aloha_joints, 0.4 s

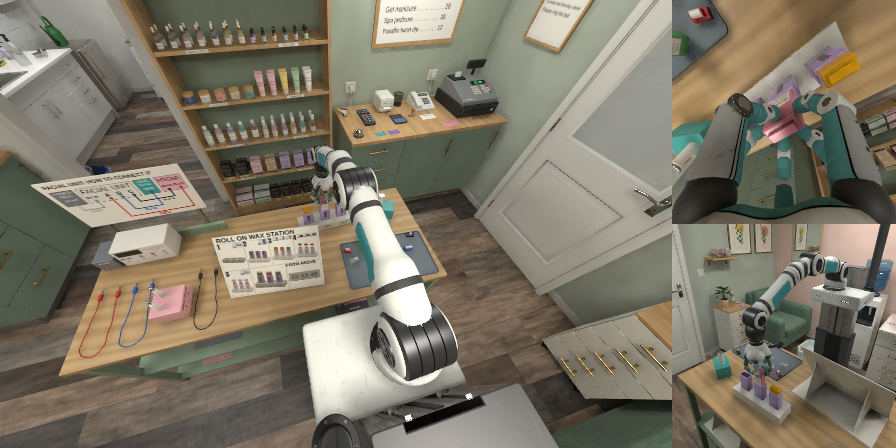R joints -3 72 46 0 65 0, 775 36 196, -4 0 -100, 100 5 -4, 24, tips 0 -20 143, 29 -9 146, 12 16 143, -12 16 143, -28 -9 147. Torso joints 925. Base. Head -14 53. Camera 17 169 1003, 58 -15 -80, -25 -97 0
[-0.047, 1.259, 0.797, 0.008, 1.126, -0.005, 0.15, 0.000, -0.020, 0.143, 0.029, -0.009, 0.146, 0.012, 0.016, 0.143, -0.012, 0.016, 0.143, -0.028, -0.009, 0.147, 0.925, 0.000, 0.000, 0.000, -0.249, 0.920]

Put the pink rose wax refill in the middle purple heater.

[-0.046, 1.283, 0.780, 0.008, 1.118, -0.005, 0.06, 0.000, -0.018, 0.142, 0.010, -0.004, 0.137, 0.011, 0.011, 0.140, -0.011, 0.010, 0.140, -0.010, -0.003, 0.138, 0.925, 0.000, 0.000, 0.000, -0.250, 0.920]
